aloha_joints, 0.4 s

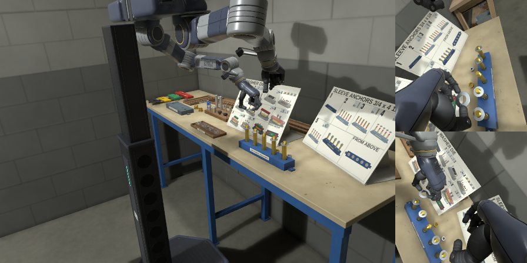R joints 88 95 -105 125 78 -39 11, 384 -250 315, 0 0 -100, 87 50 0, 22, tips 17 21 107, 17 73 108, 6 44 74, -10 40 66, -22 40 60. L joints 20 58 -94 90 54 -51 13, 414 -86 193, -7 -1 -100, -47 88 2, 16, tips 17 -25 107, 17 -67 108, 6 -45 65, -10 -42 57, -22 -41 52. Torso joints 808. Base. Camera -389 -1099 595, 43 83 -35, 87 -48 -8
[0.352, 1.008, -1.648, 1.579, 0.937, -0.885, 0.231, 0.16, 0.017, -0.025, 0.107, 0.017, -0.067, 0.108, 0.006, -0.045, 0.065, -0.010, -0.042, 0.057, -0.022, -0.041, 0.052, 1.535, 1.652, -1.829, 2.182, 1.368, -0.677, 0.192, 0.23, 0.017, 0.021, 0.107, 0.017, 0.073, 0.108, 0.006, 0.044, 0.074, -0.010, 0.040, 0.066, -0.022, 0.040, 0.060, 0.808, 0.000, 0.000, 0.000]

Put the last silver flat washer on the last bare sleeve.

[0.203, 0.977, -1.601, 1.460, 0.893, -0.862, 0.282, 0.12, 0.017, -0.027, 0.105, 0.018, -0.063, 0.106, 0.006, -0.045, 0.065, -0.010, -0.042, 0.058, -0.021, -0.041, 0.052, 1.535, 1.652, -1.829, 2.182, 1.367, -0.676, 0.192, 0.23, 0.017, 0.021, 0.107, 0.016, 0.072, 0.108, 0.006, 0.044, 0.074, -0.010, 0.040, 0.066, -0.021, 0.039, 0.060, 0.808, 0.000, 0.000, 0.000]
